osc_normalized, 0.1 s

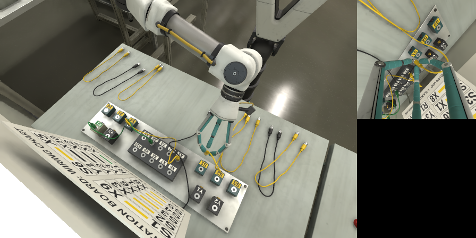R 574 -47 114, 53 0 -85, 85 2 53, 18, tips 0 -22 200, 15 6 201, -7 5 199. Base. Camera 772 -46 688, -40 -22 -89, -45 89 -2

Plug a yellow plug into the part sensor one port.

[0.059, 0.007, -0.038, -0.001, -0.004, 0.000, 0.96, 0.000, 0.000, 0.000, 0.000, 0.000, 0.000, 0.000, 0.000, 0.000, 0.000, 0.000, 0.000]
